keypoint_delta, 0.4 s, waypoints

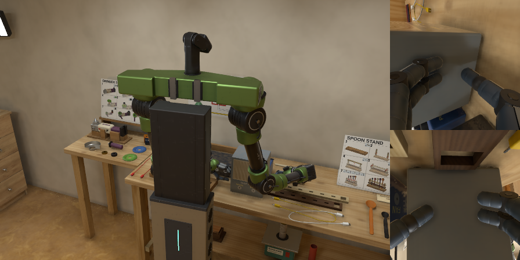R 427 1115 1710, -81 57 15, -18 0 -98, 50, tips 0 -33 131, 12 33 132, -12 34 132. L 187 1115 1765, 80 50 -34, -46 87 20, 23, tips 0 17 145, 12 -24 149, -12 -24 149. Base. Camera 2030, 0 42 91, 100 0 0

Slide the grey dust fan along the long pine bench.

R517502549491500485504500474t500499500i500500500m500500500 L497505487502495498498504500t500500500i500507498m500504499 B500500500
